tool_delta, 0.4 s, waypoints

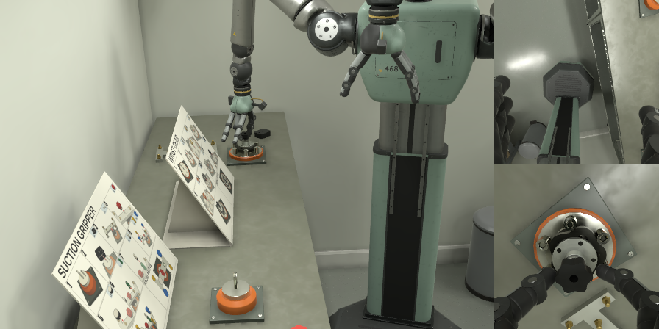R -43 735 1906, 0 100 0, -53 0 -85, 41, tips 0 -30 145, 23 101 131, 0 28 147, -23 102 130. L 267 375 1187, 0 100 0, -95 0 30, 126, tips 0 76 145, 23 -74 147, 0 -74 147, -23 -74 147. Base. Camera 826, -2 41 91, 100 5 0

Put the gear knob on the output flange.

R501501500500500392499t500501500i500503497m500500500r500502498 L500500500500500500500 B500500500
